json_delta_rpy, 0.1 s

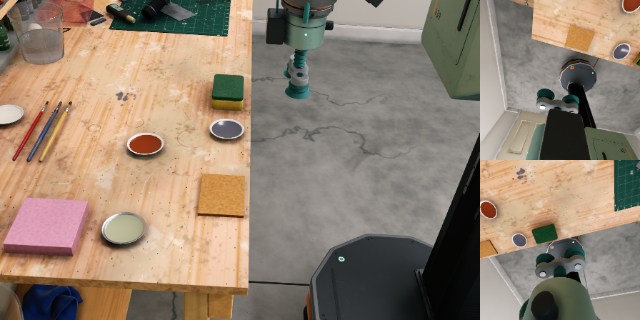R 557 -66 1152, 0 0 -100, 0 -100 0, 40. L 453 357 1176, 0 0 -100, 0 -100 0, 40. Camera 534 992 1547, -2 -78 -62, -100 -2 5

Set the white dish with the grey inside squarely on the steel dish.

{"left": {"position": {"x": 7.3, "y": -14.7, "z": -10.4}}}
